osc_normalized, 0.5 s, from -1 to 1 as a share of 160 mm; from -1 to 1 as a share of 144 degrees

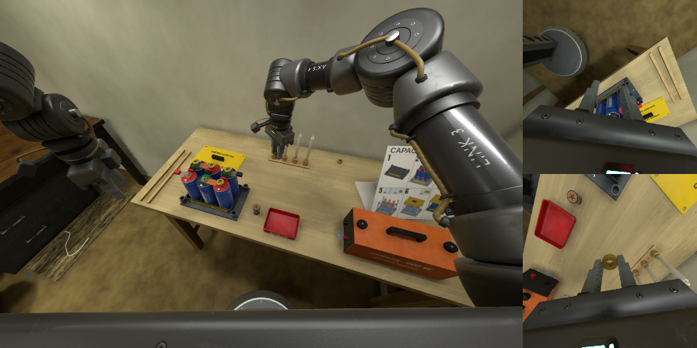R 620 -65 217, 0 0 -100, 87 49 0, 27. L 403 372 297, 0 0 -100, 92 38 0, 37. Base. Camera 128 0 674, 65 -1 -76, -1 -100 0

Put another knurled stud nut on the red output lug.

[-0.001, 0.008, 0.002, 0.000, -0.003, 0.003, 1.00, 0.000, 0.000, 0.000, 0.000, 0.000, 0.000, 0.32, 0.000, 0.000, 0.120]
